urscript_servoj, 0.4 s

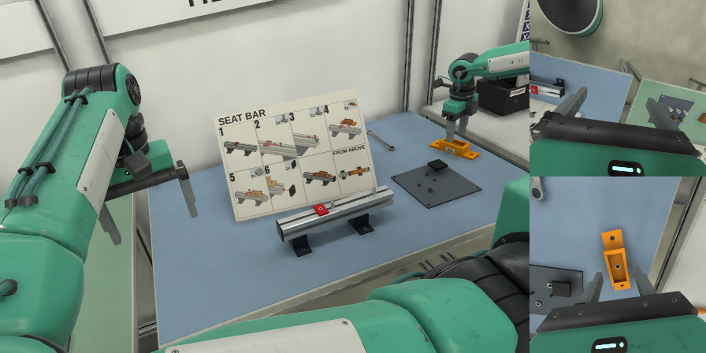R joints 105 42 -123 72 -71 72 10, 706 -370 921, 0 0 -100, 26 -97 0, 56. L joints 10 111 7 106 115 -101 17, 419 533 1179, 0 0 -100, 0 100 0, 110. Torso joints 606. Base. Camera -79 482 1520, 81 -23 -54, -36 -92 -15
servoj([1.8373, 0.7245, -2.1461, 1.2646, -1.2461, 1.2591, 0.1700]) # right
rq_move(125) # right
servoj([0.1782, 1.9363, 0.1229, 1.8415, 2.0080, -1.7543, 0.3014]) # left
rq_move(0) # left
set_torso([0.606])
set_base([0.000, 0.000, 0.0000])

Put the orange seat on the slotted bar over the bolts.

servoj([1.7821, 0.7173, -2.1470, 1.2537, -1.2666, 1.2070, 0.1686]) # right
servoj([0.1793, 1.9358, 0.1223, 1.8417, 2.0077, -1.7547, 0.3016]) # left
set_base([0.000, 0.000, 0.0004])
